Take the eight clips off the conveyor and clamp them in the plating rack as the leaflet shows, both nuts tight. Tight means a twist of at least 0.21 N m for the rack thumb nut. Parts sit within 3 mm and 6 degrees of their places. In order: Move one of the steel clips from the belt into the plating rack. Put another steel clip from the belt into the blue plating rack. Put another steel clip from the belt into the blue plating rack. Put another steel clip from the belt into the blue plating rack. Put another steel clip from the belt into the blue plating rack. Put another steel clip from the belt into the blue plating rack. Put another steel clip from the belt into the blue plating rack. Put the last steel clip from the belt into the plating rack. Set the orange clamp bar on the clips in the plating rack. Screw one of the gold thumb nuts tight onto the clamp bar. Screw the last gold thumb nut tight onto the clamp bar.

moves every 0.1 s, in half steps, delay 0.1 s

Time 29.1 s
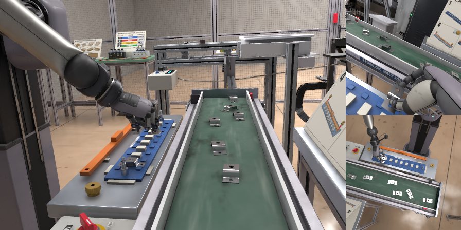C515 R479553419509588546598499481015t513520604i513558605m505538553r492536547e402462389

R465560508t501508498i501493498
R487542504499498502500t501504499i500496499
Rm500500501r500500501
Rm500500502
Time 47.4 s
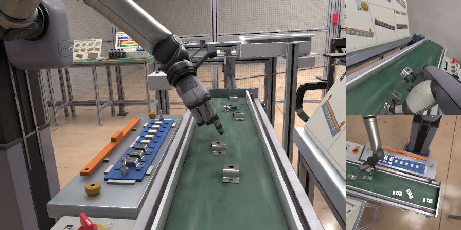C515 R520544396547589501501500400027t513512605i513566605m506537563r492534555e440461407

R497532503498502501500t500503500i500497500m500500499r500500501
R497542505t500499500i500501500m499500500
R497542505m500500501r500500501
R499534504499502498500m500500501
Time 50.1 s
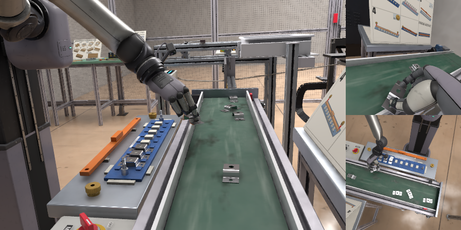C515 R506542410542588521546499411015t513520604i513558605m505537555r492535549e426457398

R449514556500454500500e453516474
R449518556501454502500t500506499e456520475
R449520554501454502500e461520480
R451522554500454500500
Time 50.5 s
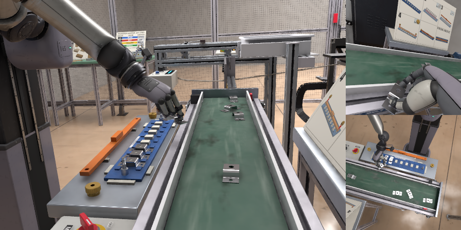C515 R497545420534589532569500427016t513520604i513559605m505538555r492536549e417459393

R451522555500454500500
R451522555500456500500
R451522555500456500500
R451522555500454500500
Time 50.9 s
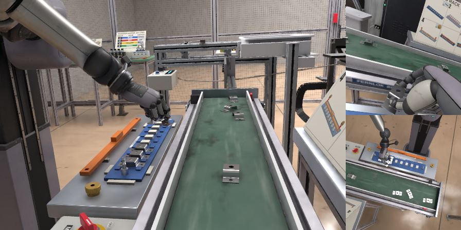C515 R487550430524589540586499450016t513520604i513559605m505538555r492536549e411463390

R453526553502454501500
R459536547501456502500
R467548538500460500500
R478552525500474500500
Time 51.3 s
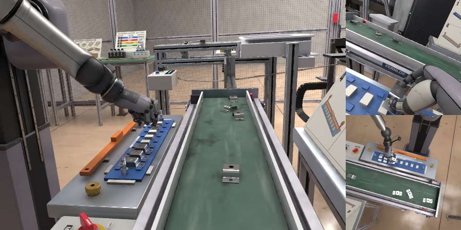C515 R479555439511589545597500476016t513520604i513559605m505538555r492536549e409466389

R489548513
R495530505m500499501
R499514502r500499500
hold
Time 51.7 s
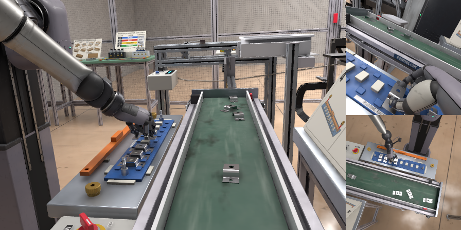C515 R477563442508589546599500484015t513520604i513559605m505537555r492536549e410474388

Rt501506499
hold
R501500502
R502506501
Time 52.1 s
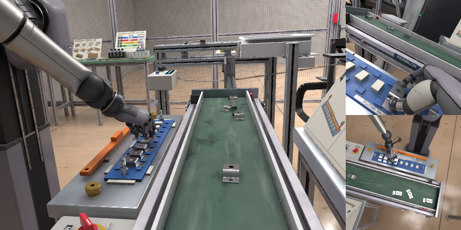C515 R476563442508589546599500484015t513520604i513559605m505537556r492535549e410474388

R502514501
R502516501
R501514502
R501510502
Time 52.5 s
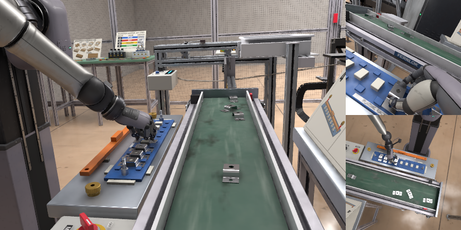C515 R477565442508589546599500484015t514520604i513559605m505537556r492535549e411476388

R501508502
R501508502
R501508502
hold
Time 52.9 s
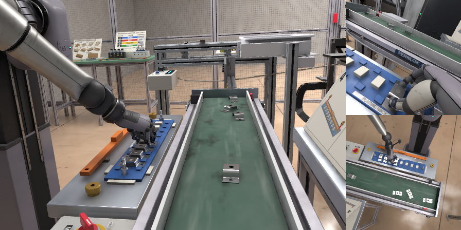C515 R477567442508589546599500484015t514520604i513558605m505537556r492535549e411477388

hold
Rt500508499i500493499
Rt500509498i501492498m500501499r500501499
Rt500511498i501491498m500501498
Rt500508498i501493498m500500499
Rt500503500i500498500m500499500r500499500
Rt500499500i500501500m500499501r500499501
Rt500497500i500502500
Rt500496500i500504500m500500501
Rt500495500i500505500
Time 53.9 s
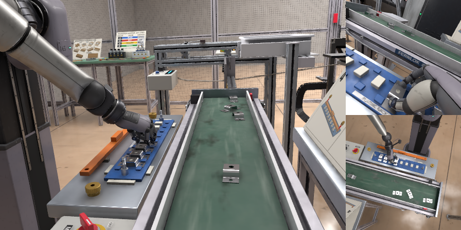C515 R477567442508589546599500484017t514518605i513559605m506537555r492535549e412478388

Rt499492500i500509500m500500503r500499503
Rt499492500i500508500m500500505r500499505
Rt498493500i500507500m500500505
Rm500500504r500500504
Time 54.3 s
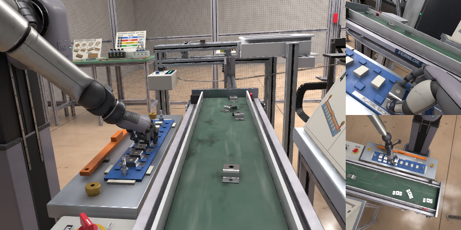C515 R477567442508589546599500484026t514512605i513567605m505537558r492534551e412478388

R499500502
Rt498498500i500499500
R499498502t497499499i499497500m500500501
R501488502t499502500i500497500
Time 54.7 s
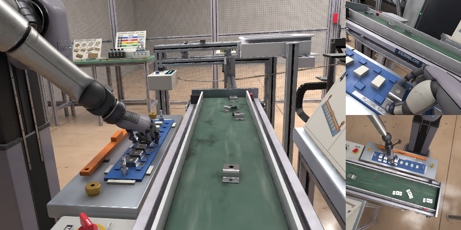C515 R477568442508589546599500484032t513509605i513570605m505537562r492534555e412478388

R501472504500498500500t500503500
R510448507498494501500t501503500
R525428514496488499500
R553424526494480500500
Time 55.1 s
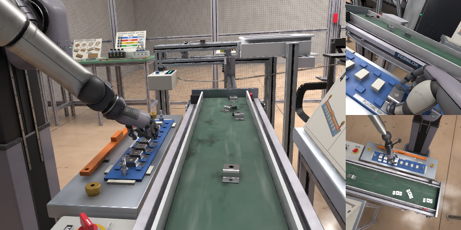C515 R477563442507589546599500485028t512511604i513567605m505536562r492534555e411474388

R578432540492472500500
R597442549490468501500
R605448555490468501500
R608452559492468500500
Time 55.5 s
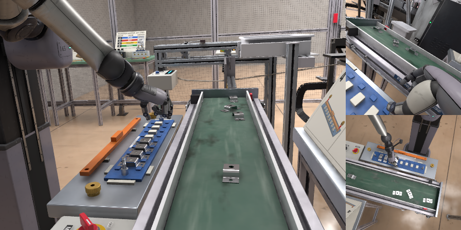C515 R489551447500591542600500500027t512512604i513567605m505536562r492534555e424459396

R606454559491468498500
R608460559491468498500
R608470559491468496500
R611482560491468496500
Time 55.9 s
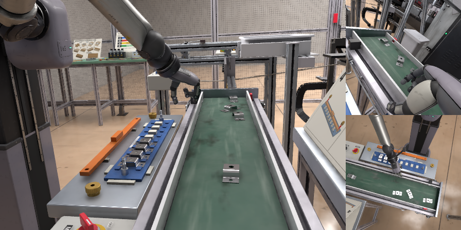C515 R509543457492593536598500521027t512512604i513567605m505536562r492534555e441452412

R611490562493468496500e575540589
R611496560493468496500
R606500559492470494500
R584510547495478495500
